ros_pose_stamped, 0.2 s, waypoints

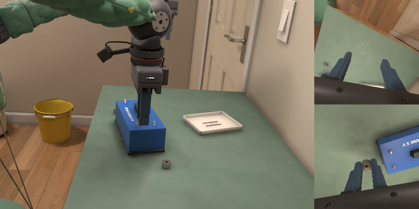R 646 -468 118, 0 0 -100, -10 100 0, 19. L 716 19 203, -1 0 -100, 98 20 -1, 60. Camera 598 -1126 416, 11 92 -38, 99 -9 7
right_pose: {position: {x: 0.6459, y: -0.4675, z: 0.1176}, orientation: {x: 0.049, y: -0.999, z: 0.001, w: 0.002}}
right_gripper: {position: 0.0187}
left_pose: {position: {x: 0.7162, y: 0.0191, z: 0.2029}, orientation: {x: -0.634, y: -0.774, z: 0.001, w: 0.003}}
left_gripper: {position: 0.0602}

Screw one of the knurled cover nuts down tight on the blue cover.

right_pose: {position: {x: 0.6422, y: -0.4335, z: 0.1210}, orientation: {x: 0.067, y: -0.998, z: 0.000, w: 0.002}}
right_gripper: {position: 0.0129}
left_pose: {position: {x: 0.7164, y: 0.0196, z: 0.2026}, orientation: {x: -0.634, y: -0.774, z: 0.001, w: 0.003}}
